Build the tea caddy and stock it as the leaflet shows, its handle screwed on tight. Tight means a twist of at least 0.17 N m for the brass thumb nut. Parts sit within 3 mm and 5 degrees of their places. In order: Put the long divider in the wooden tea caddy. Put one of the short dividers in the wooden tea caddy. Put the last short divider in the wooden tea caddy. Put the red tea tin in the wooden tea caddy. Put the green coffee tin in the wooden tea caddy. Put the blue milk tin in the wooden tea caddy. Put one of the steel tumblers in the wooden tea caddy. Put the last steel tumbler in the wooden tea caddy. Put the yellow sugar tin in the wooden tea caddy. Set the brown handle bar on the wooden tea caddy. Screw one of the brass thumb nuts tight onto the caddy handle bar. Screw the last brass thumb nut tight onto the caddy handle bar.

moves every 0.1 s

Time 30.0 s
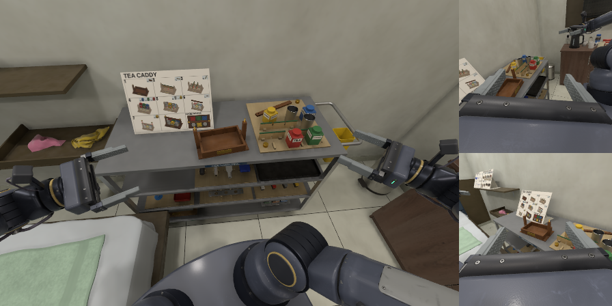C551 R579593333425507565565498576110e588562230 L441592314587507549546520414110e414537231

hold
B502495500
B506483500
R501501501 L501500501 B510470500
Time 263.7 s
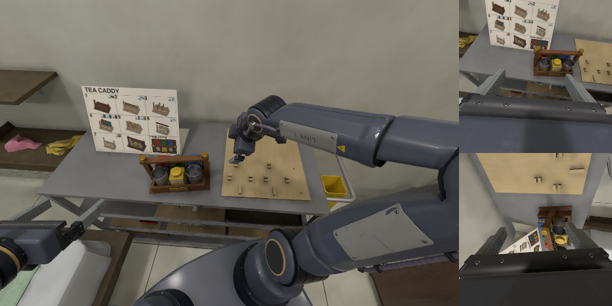C551 R503615353471586542487540409110e565536272 L416595293500553585600500500110e467549186

done
